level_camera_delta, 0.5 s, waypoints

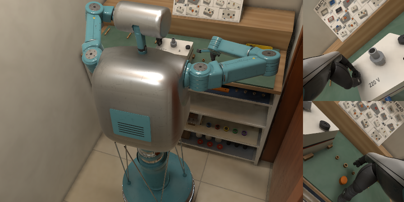R 242 1102 1248, 0 100 0, 32 0 95, 96, tips 15 -12 123, 21 102 125, 4 106 125. L -59 1051 1396, 0 100 0, -28 0 -96, 11, tips 16 -28 124, 15 -66 125, 6 -43 64. Base. Camera 1984, -8 74 66, 99 10 0

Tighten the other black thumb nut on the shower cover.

R500500500t500500500i500503499m500500500 L500500500500603500489t501489497i502511497m500499498 B500500500
